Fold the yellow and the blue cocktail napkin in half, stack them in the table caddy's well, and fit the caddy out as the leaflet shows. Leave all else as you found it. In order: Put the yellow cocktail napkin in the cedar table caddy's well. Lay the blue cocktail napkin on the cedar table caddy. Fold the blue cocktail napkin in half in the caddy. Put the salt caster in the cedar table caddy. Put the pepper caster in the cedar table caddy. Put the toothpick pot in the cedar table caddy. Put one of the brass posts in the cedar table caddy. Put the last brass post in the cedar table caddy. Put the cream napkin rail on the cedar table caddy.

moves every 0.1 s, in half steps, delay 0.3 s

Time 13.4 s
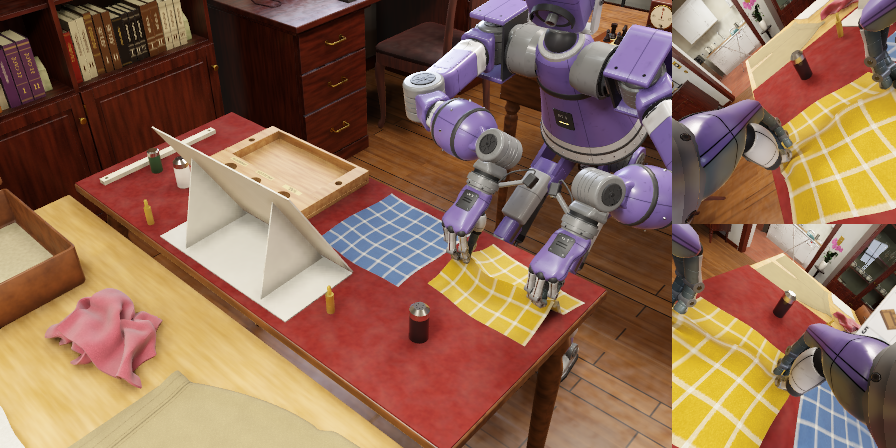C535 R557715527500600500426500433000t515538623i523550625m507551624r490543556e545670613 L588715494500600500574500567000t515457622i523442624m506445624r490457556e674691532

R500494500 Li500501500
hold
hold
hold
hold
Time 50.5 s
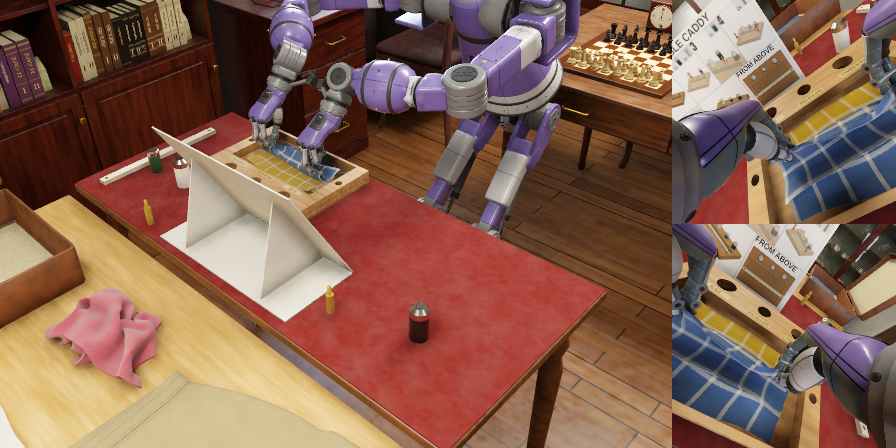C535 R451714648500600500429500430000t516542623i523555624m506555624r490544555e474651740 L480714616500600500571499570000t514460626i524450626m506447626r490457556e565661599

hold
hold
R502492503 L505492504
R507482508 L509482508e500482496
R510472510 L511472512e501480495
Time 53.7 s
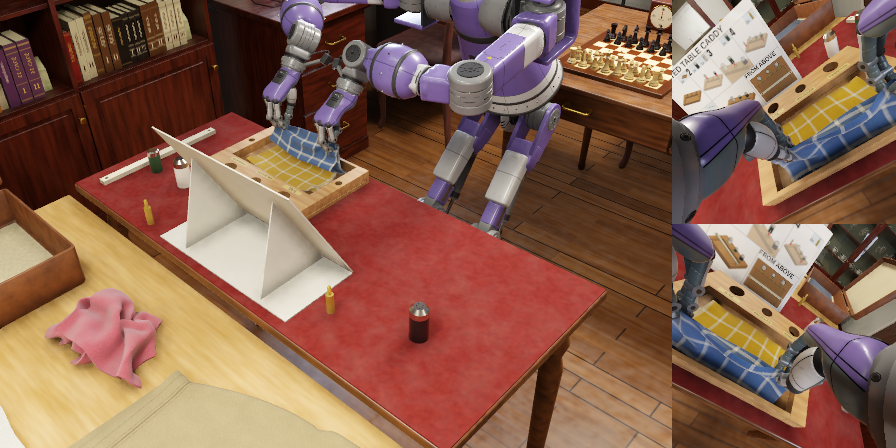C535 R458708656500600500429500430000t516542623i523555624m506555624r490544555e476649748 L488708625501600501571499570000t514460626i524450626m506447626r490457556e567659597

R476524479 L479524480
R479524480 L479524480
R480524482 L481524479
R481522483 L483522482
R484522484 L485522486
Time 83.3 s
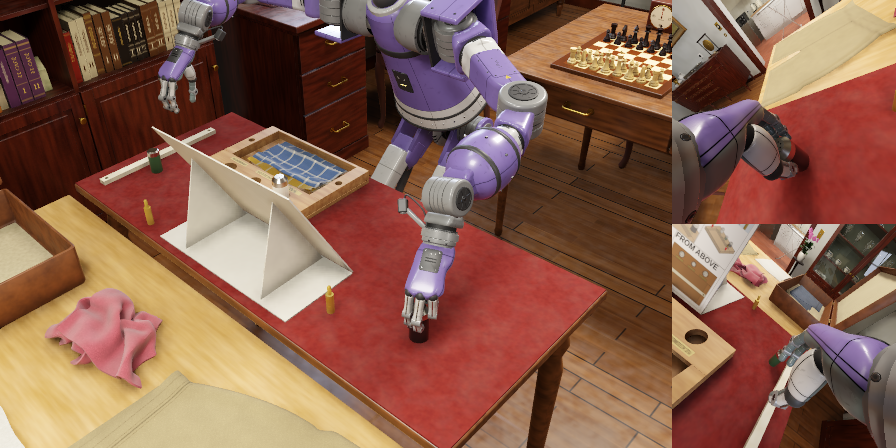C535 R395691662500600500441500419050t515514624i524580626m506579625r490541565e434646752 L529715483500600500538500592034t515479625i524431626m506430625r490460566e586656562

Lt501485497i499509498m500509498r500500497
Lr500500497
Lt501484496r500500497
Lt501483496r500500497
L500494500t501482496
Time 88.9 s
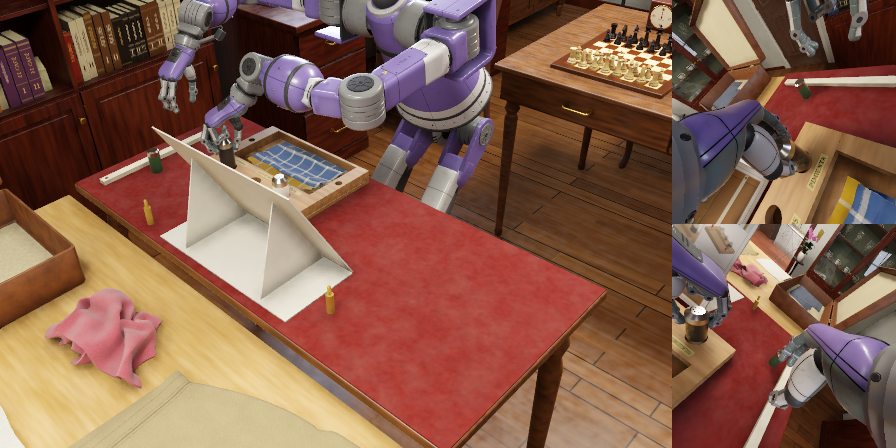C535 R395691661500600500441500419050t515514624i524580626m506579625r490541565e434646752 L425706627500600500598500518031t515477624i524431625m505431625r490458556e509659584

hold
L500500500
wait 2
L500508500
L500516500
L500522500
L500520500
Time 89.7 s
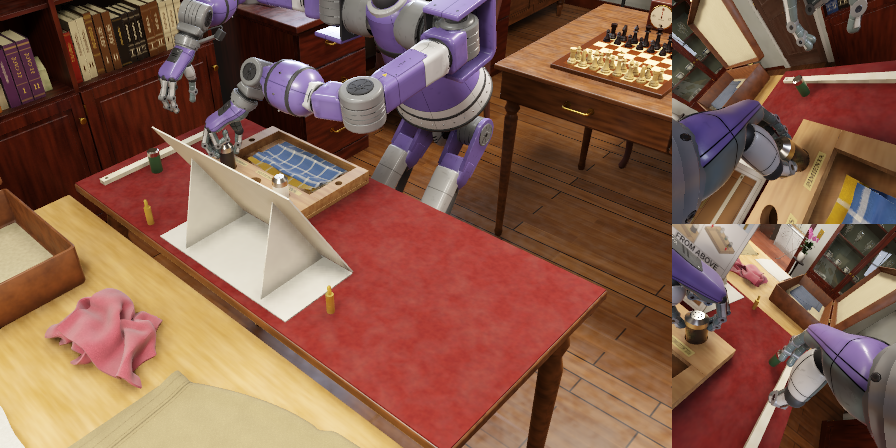C535 R395691661500600500441500419050t515514624i524580626m506579625r490541565e434646752 L425708627500600500598500518031t515477624i524431625m505431625r490458556e509660584

L500512500
hold
hold
Lt500491498i499505499m500504499
Lt500501500i500501500m500501500
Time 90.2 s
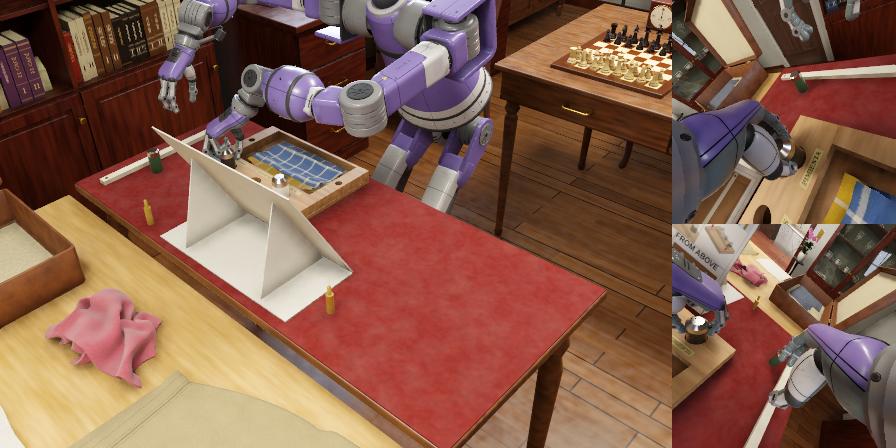C535 R395691661500600500441500419050t515514624i524580626m506579625r490541565e434646752 L425712627500600500598500518032t515478624i524431625m505431625r490458556e509663585

Li500499500m500499500
Lt500501500i500498500m500498500
Lt500501500i500497500m500497500
L500502500t500502500i500497500m500497500
Lt500508500i500492500m500492500r500501504
Lt500506500r500501505
Lm501495500r500501505
Lr500501506
hold
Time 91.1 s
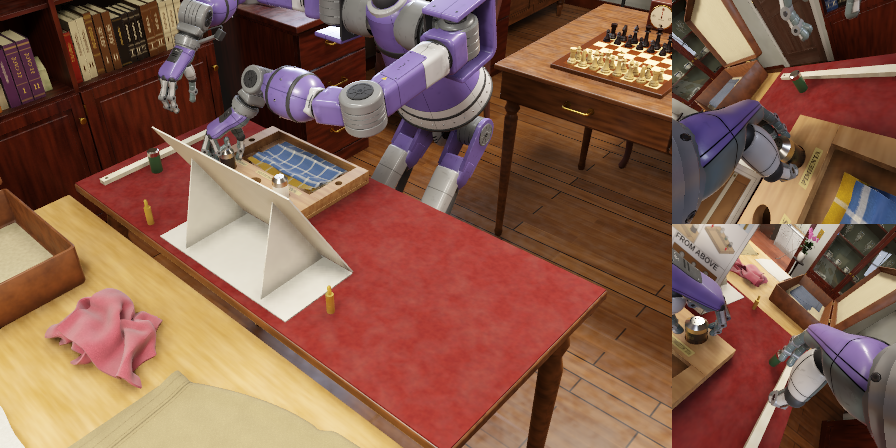C535 R395691661500600500441500419050t515514624i524580626m506579625r490541565e434646752 L425713627500600500598500518048t515485625i524422626m506422625r490459559e509663585

Lr500500504
hold
Lr500500501
hold
hold
R493504492t500503500i499498500m500499500 L500488500
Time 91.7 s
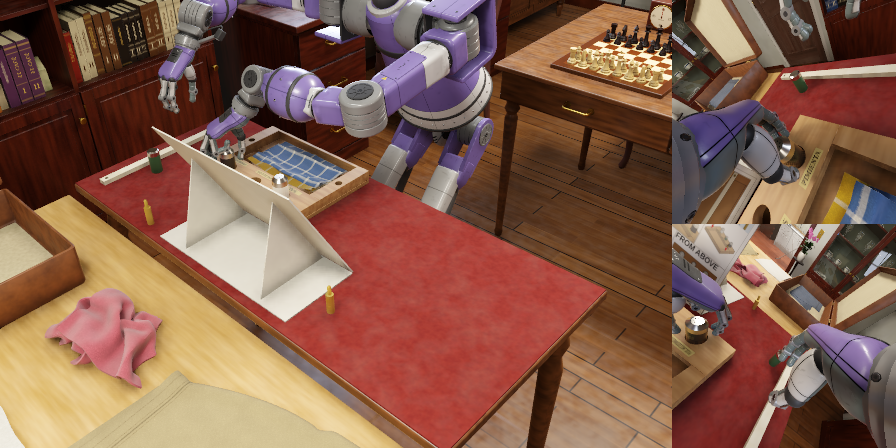C535 R395691661500600500441500419050t515514624i524580626m506579625r490541565e434646752 L425713627500600500598500518050t515486624i524421626m506421625r490460566e509663585

R484510484500502500500t500509499i499496499m500496499r500500499 L500472500
R471518470500506500500t500503500i500498500m500498500r500500501 L502446499e497464495
R457526458500510500500t500499500 L504426495
R446532446500512500500e461494437 L518418483
R440538440500514500500 L535428468501498497500
R443532441499514503500 L555450447500496500500
R451532447501512502500 L570474434500496500500e572484440
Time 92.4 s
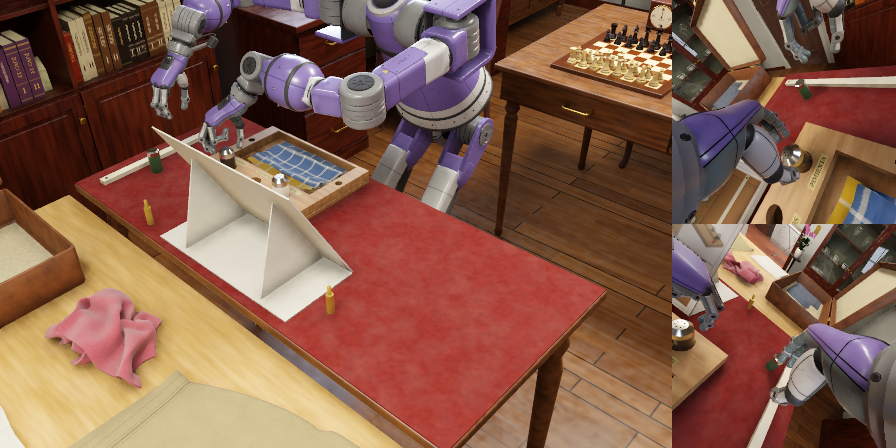C535 R388695654500600500437500422044t515518624i524577626m506577625r490541566e428646742 L425700626499600500598501518050t515486624i524421626m506421625r490460566e510655582

R465522463500508500500 L580492426502494499500
R477514476498506501500 L582498422501494497500
L582502422499494498500
R496502498 L583500424e599500456
L581502425501496497500e603496463
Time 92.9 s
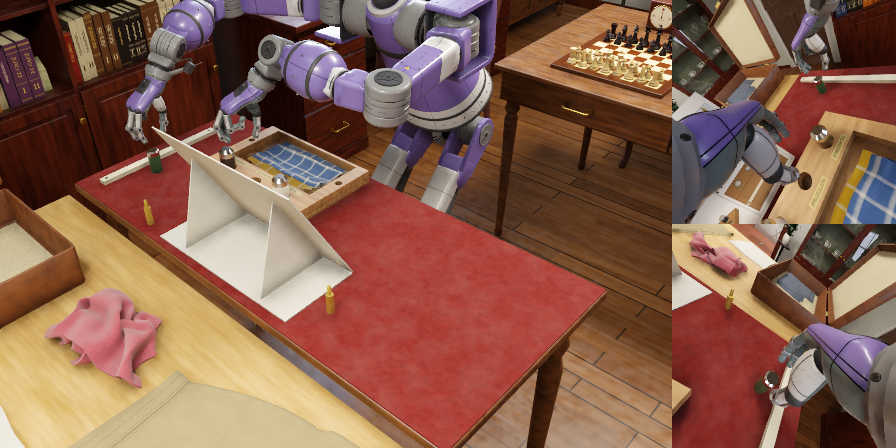C535 R376703642501600500430501429045t515517624i524577626m506577625r490541566e422647727 L442691611499600500598501522050t515486624i524421626m506421625r490460566e528652568

L581502425502494499500e602496473
L580502426
L582500422499496498500
L580498423499494498500
L581500425
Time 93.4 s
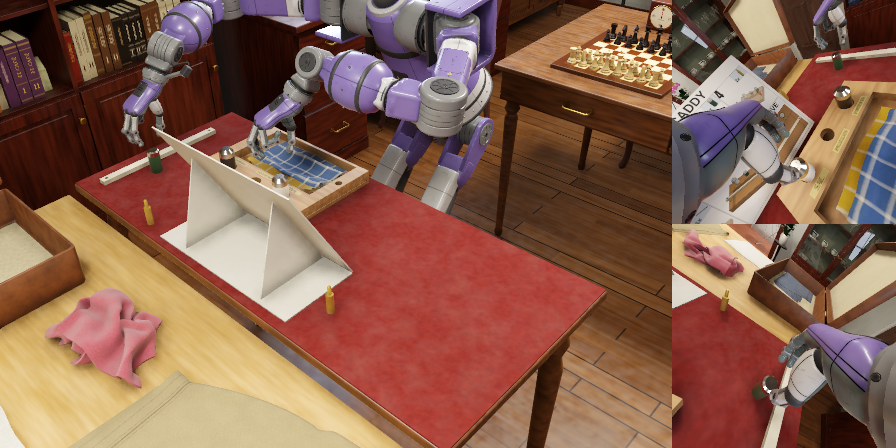C535 R375704641500600500429500430045t515517624i524577626m506577625r490541566e422647727 L463691591499600500596501526050t515486624i524421626m506421625r490460566e556652559

L581502425502494499500e605490510
L578500427e598486517
L573500430500494500500
L567500436
L549502453499496498500
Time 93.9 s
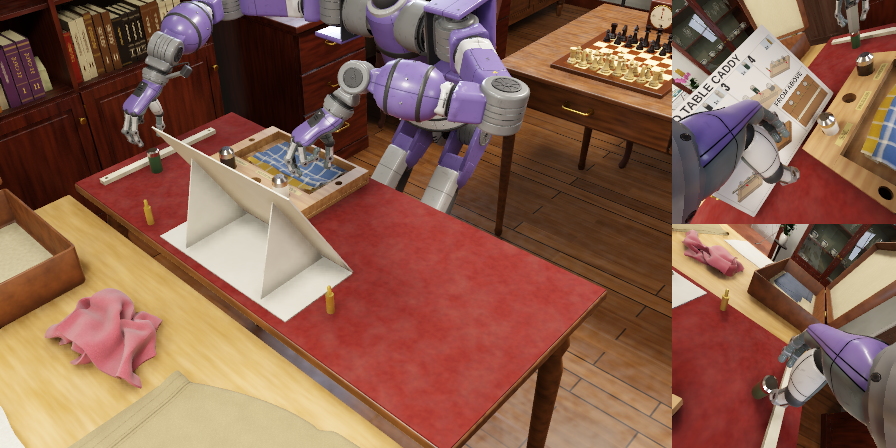C535 R375703641500600500429500430045t515517624i524577626m506577625r490541566e422647727 L485691572500600500595500530050t515486624i524421626m506421625r490460566e583650561

L530500471
L514500488
hold
hold
hold
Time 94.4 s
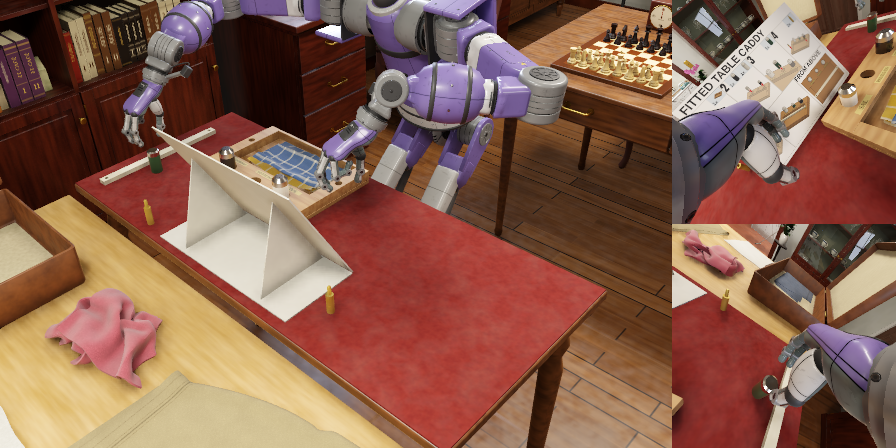C535 R375704641500600500429500430045t515517624i524577626m506577625r490541566e422646727 L498691559500600500594500533050t515486624i524421626m506421625r490460566e596649565

R500508500
R501518502
R501534502
R501544502
R500546500
R502542499
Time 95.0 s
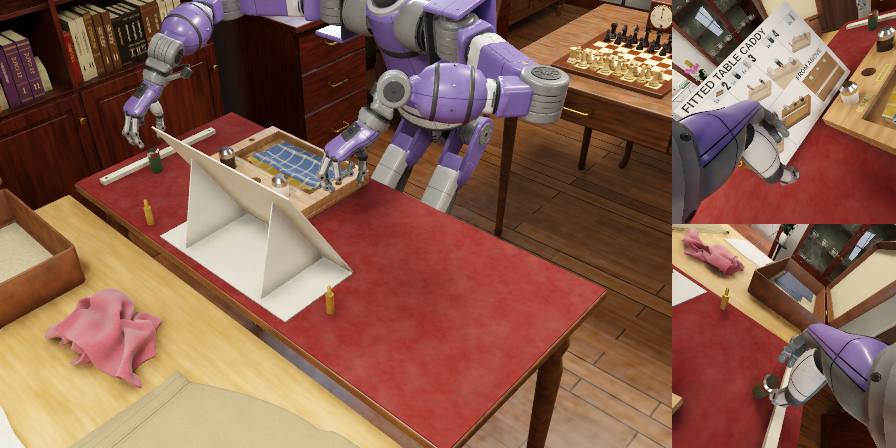C535 R375706641500600500429500430045t515517624i524577626m506577625r490541566e422647727 L498691559500600500594500533050t515486624i524421626m506421625r490460566e596649565

R502534499
R500524500
R500512500
hold
hold
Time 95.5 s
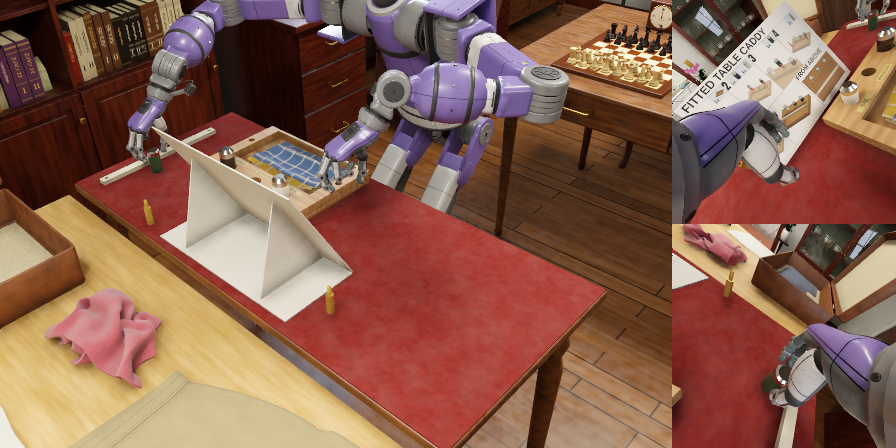C535 R375716641500600500429500430045t515517624i524577626m506577625r490541566e422651725 L498691559500600500594500533050t515486624i524421626m506421625r490460566e596649565

R500500500
Rt500502500i500497500m500497500
Rt500505500i500494500m500495500
Rm500495500
Rt500504500i500494500m500495500
Rt500504500i500494500m500495500
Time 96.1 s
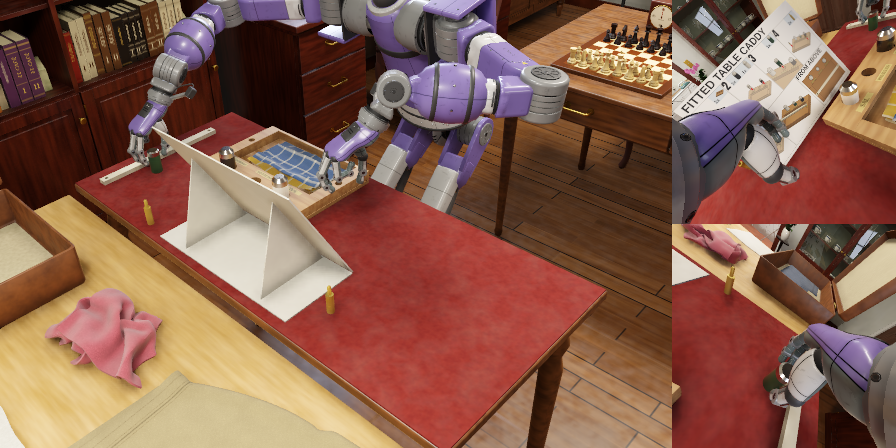C535 R375717641500600500429500430041t515518624i524574626m506574625r490541566e422651725 L498691559500600500594500533050t515486624i524421626m506421625r490460566e596649565

Ri500494500m500495500
Rt500504500i500494500m500495500
Rt500504500i500494500m500495500
Rt500499500i500499500m500495500
Rt500504499i499497499m500499499r500500499
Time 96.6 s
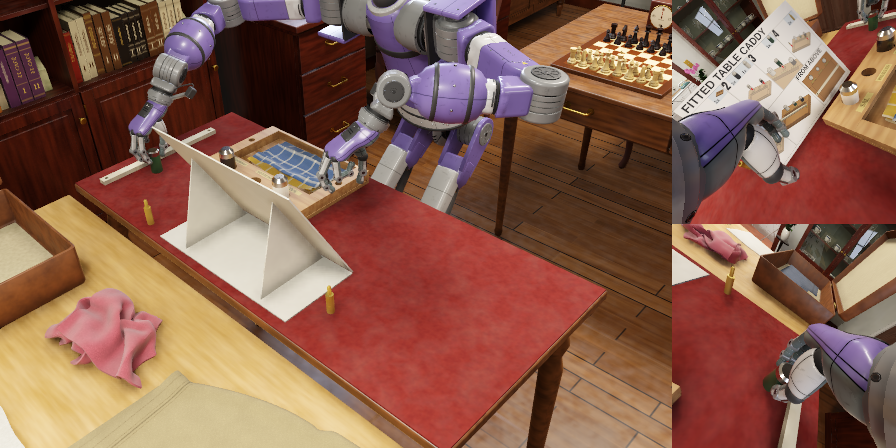C535 R375717641500600500429500430027t515524624i524566626m506567625r490541566e422651725 L498691559500600500594500533050t515486624i524421626m506421625r490460566e596649565

Rt501510498i499495498m500497498r500500497
Rt501515497i499494498m500497498
Rt501513497i499494498m500496498r500500497
Rt501513497i499492498m500494498r500500497
Rt501513497
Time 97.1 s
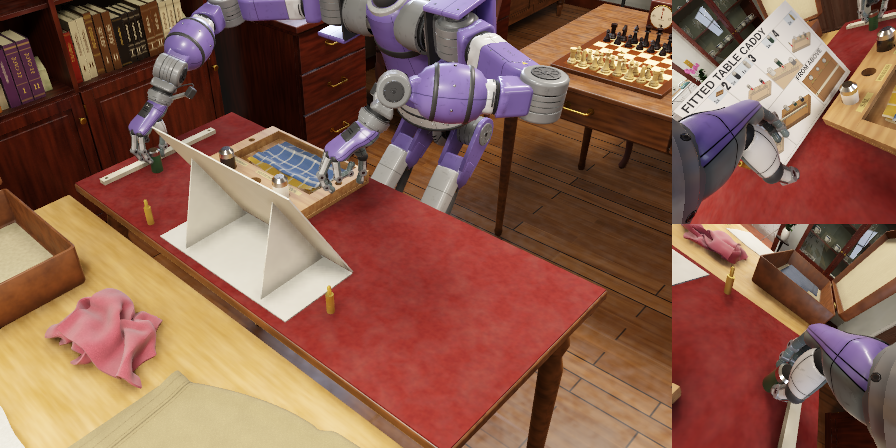C535 R375718641500600500429500430025t515525624i524564626m506565625r490541564e422651725 L498691559500600500594500533050t515486624i524421626m506421625r490460566e596649565

Rr500500497
Rt501514497r500501497
R500498500
R500486500r500501497
R500470500i498491498
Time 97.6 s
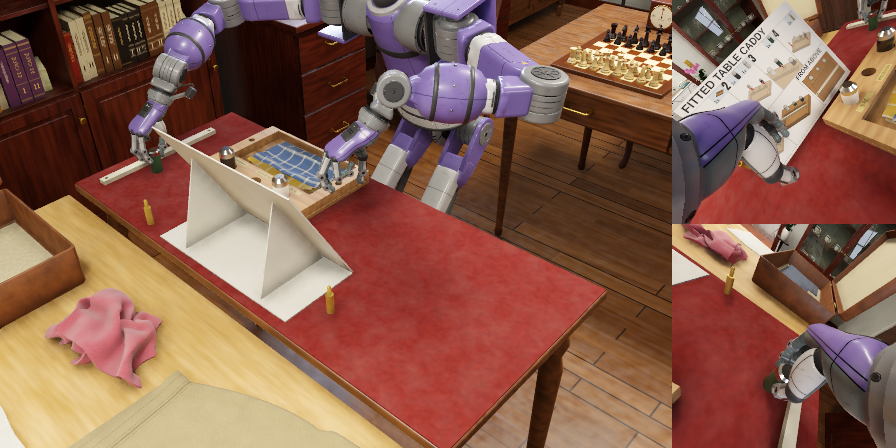C535 R375718641500600500429500430024t515525624i524564626m506565625r490541559e422651725 L498691559500600500594500533050t515486624i524421626m506421625r490460566e596649565

R504446495
R512428489r500501499
R532426472
R554440453
R570466437
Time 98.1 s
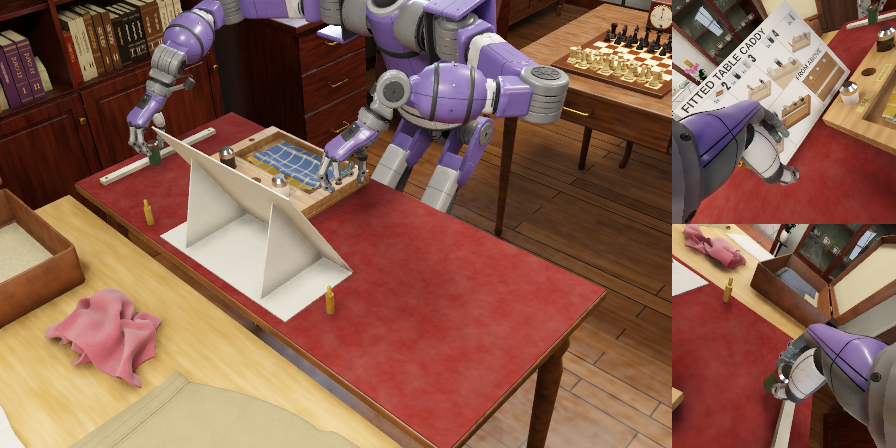C535 R376707640500600500429499430024t515525624i524564626m506565625r490542556e422648726 L498691559500600500594500533050t515486624i524421626m506421625r490460566e596649565

R579486429
R584498430t502515496e490492448
R590500436e492490447
R597500444
R601502451
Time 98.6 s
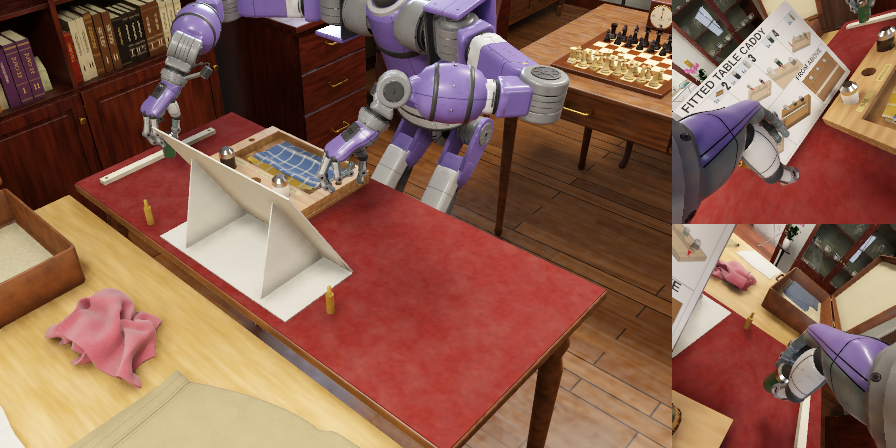C535 R394699625500600500429500430024t515525624i524564626m506565625r490543556e420645717 L498691559500600500594500533050t515486624i524421626m506421625r490460566e596649565

R606500459
R606500471
R610500478
R606502483e503494445
R593510485
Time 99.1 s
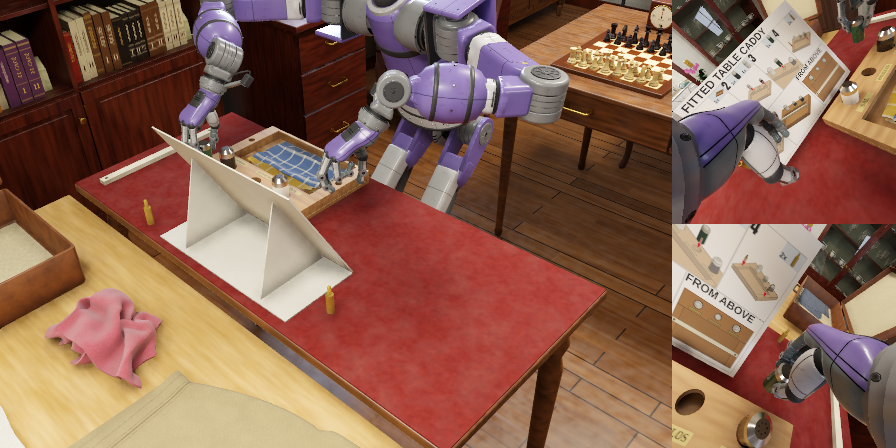C535 R421699613499600500429499430024t515526624i524564626m506565625r490543556e419645704 L498691559500600500594500533050t515486624i524421626m506421625r490460566e596649565

R576520488
R544528493
R520530498
R503518501
hold
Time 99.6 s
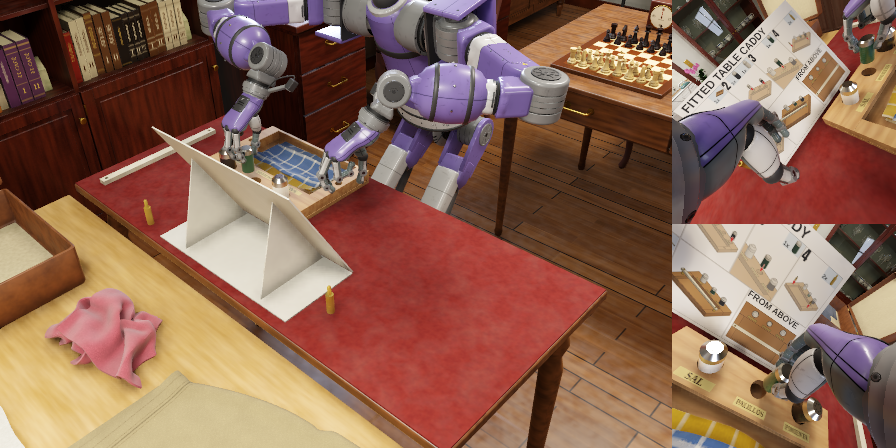C535 R442703609500600500429499430024t515526624i524564626m506565625r490543556e420646692 L498691559500600500594500533050t515486624i524421626m506421625r490460566e596650565

R500500500
R500500500
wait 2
R500506500
R500512500
R501518497
R501518497
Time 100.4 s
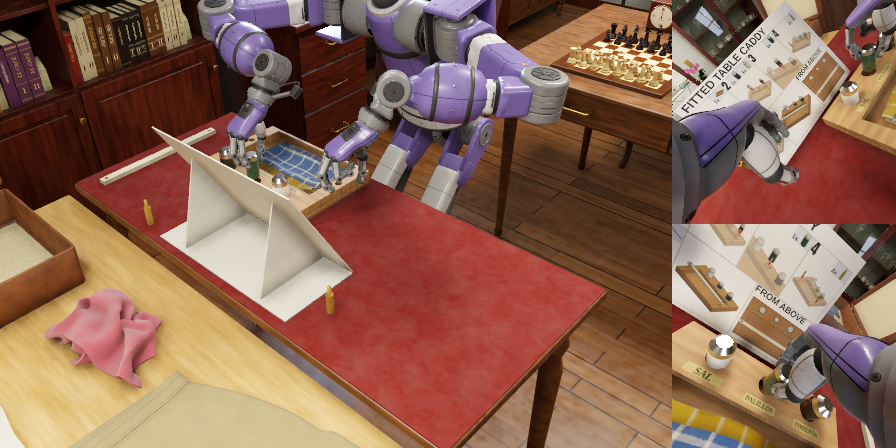C535 R442705610500600500429500430024t515526624i524564626m506565625r490543556e420648691 L498691559500600500594500533050t515486624i524421626m506421625r490460566e596650565

R500516500
R500512500
R500508500t503515496i499491497
hold
hold
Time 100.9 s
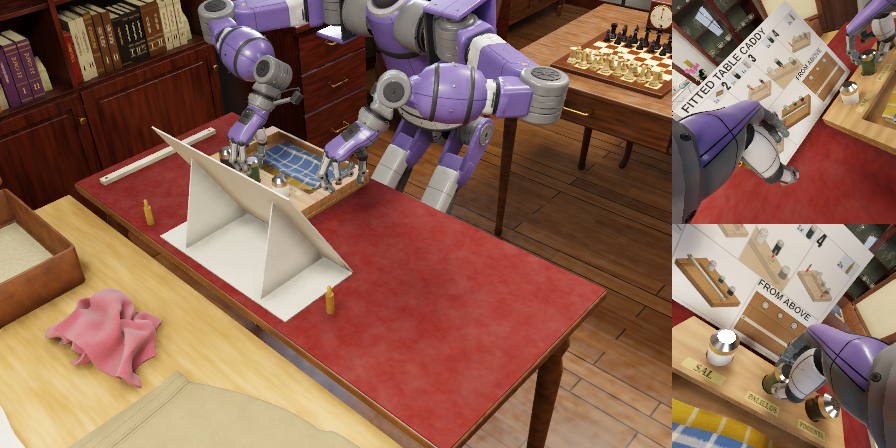C535 R442710609500600500429500430024t515526624i524564626m506565625r490543556e420650691 L498691559500600500594500533050t515486624i524421626m506421625r490460566e596650565

hold
R500508500
R500516500
R500522500
R500520500
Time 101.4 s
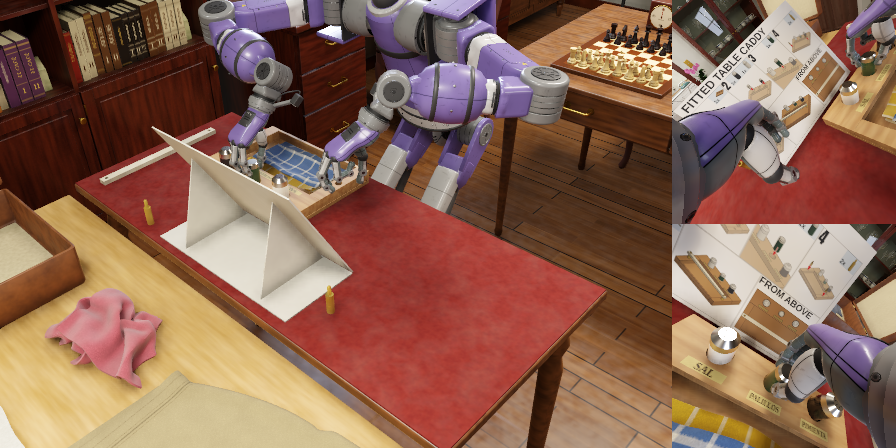C535 R442710609500600500429500430024t516526624i524564626m506565625r490543556e420651691 L498691559500600500594500533050t515486624i524421626m506421625r490460566e596650565

R500512500
hold
hold
R500502500t501507499i499495499m500497499
Rt500499500i500499500m500499500
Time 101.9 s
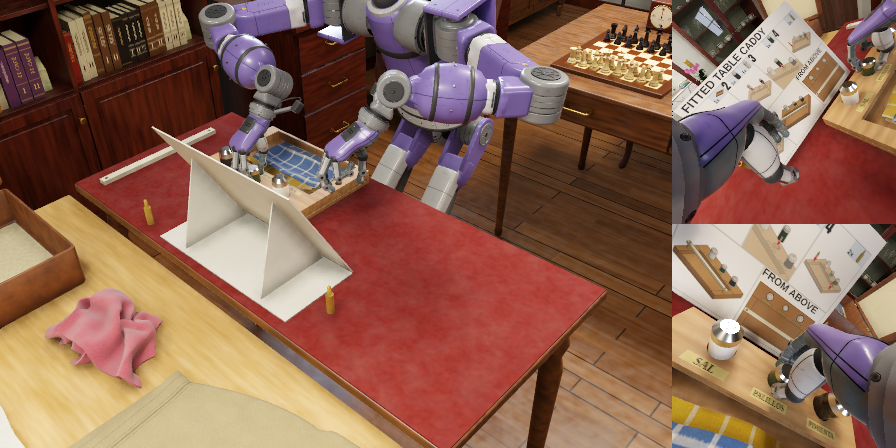C535 R442715609500600500429500430024t516526624i524564626m506565625r490543556e421653691 L498691559500600500594500533050t515486624i524421626m506421625r490460566e596650565

Ri500501500m500501500
Rt500499500i500502500m500502500
Rt500499500i500503500m500503500
Rt500498500i500503500m500503500
Rt500492500i500510500m500508500r500499504
Rt500494500i499508499r500498506
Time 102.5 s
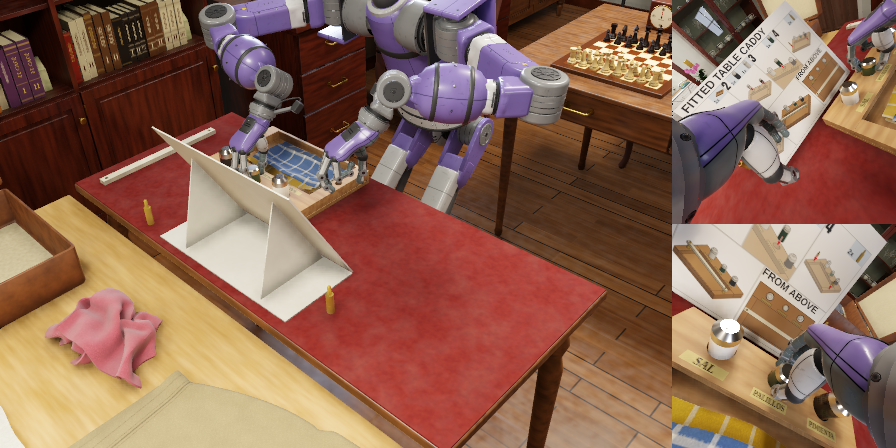C535 R442715609500600500429500430028t516523625i525566626m506567625r490543556e421653691 L498691559500600500594500533050t515486624i524421626m506421625r490460566e596650565

Rt500497500r500497507
Rr500499505
Rr500500504
hold
hold
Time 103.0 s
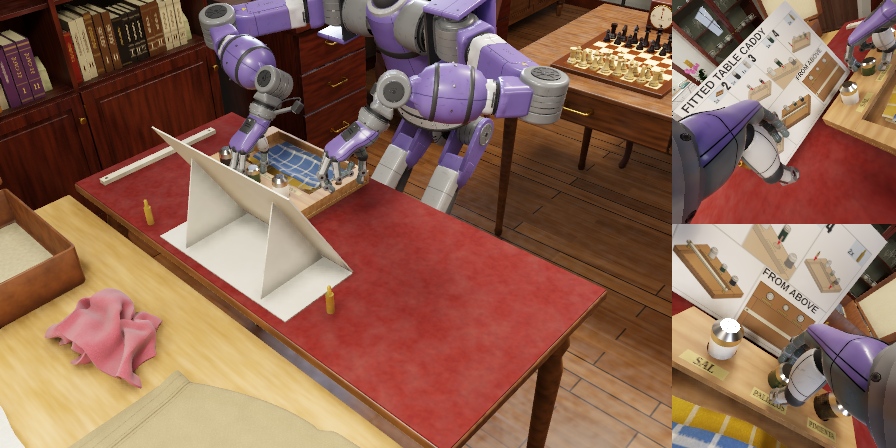C535 R442715609500600500429500430042t515518624i524575625m506575625r490540563e421653691 L498691559500600500594500533050t515486624i524421626m506421625r490460566e596650565

hold
R500490500 L505502488500498500500t500495500i500505500m500505500
R500478500 L510504473500496500500
R500458500 L516510452500492500500t500495500i500506500m500505500
R500442500 L522514430500488500500t500496500i500505500m500505500
R500434500 L528516412500484500500t500496500
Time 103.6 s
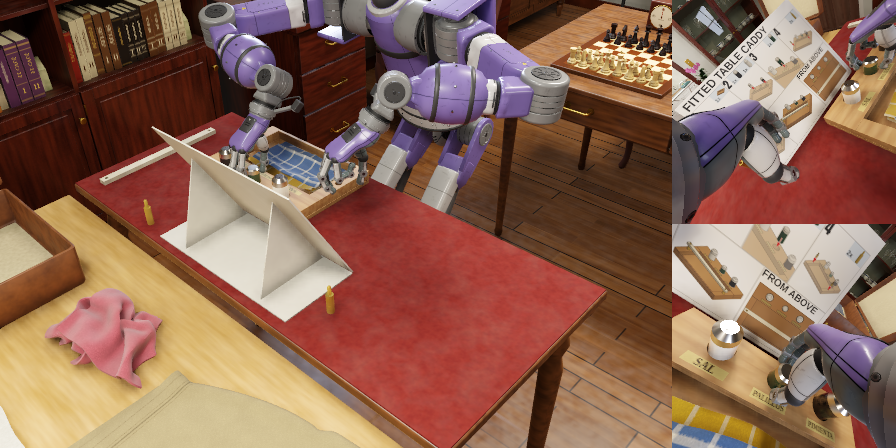C535 R442713609500600500429500430042t515518624i524575625m506575625r490541566e421652691 L499691557500600500594500534043t515483624i524424626m506425625r490460566e596650565

R500438500 L532516403500482500500t500499500m500501500
R500452500e499468503 L529518398500482500500t500494499i499504499m500503499r500500499
R500468500 L523520396500480500500t500498500i500501500m500501500r499500500e494500497
R500484500 L507522397498478501500t500496499i500502499m500503499r500500499e475500489
L487522399498478501500t500501500i500498500m500499500r500500501
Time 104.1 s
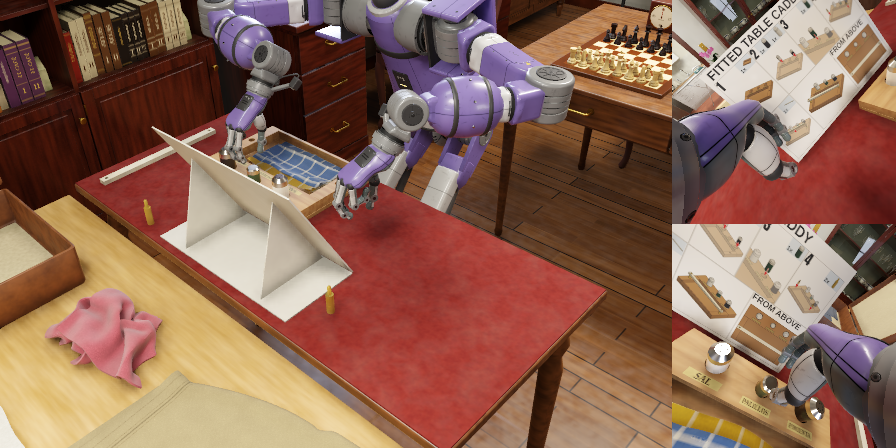C535 R443698609500600499429499430042t515518624i524575625m506575625r490541566e420644692 L506695535500600501588499547033t515478624i524430625m506429625r490460566e599651566

L462524406497478499500
L443524418497478499500
L431520436497480499500
L429516453498482501500
L444510470498488501500
